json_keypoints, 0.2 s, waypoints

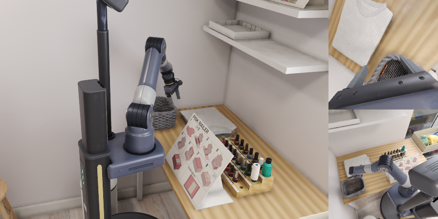R 461 373 179, 28 -12 -95, -76 -63 -15, 94. Base. Camera -482 -1271 1034, 42 80 -44, 89 -45 4
{"arm": {"points": [426.7, 387.6, 293.0, 504.2, 408.4, 187.1, 417.3, 337.0, 170.6]}, "base": [0.0, 0.0, 0.000]}

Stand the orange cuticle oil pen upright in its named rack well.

{"arm": {"points": [419.7, 403.4, 288.4, 490.9, 433.3, 180.3, 415.9, 348.8, 167.4]}, "base": [0.1, 0.0, 0.000]}
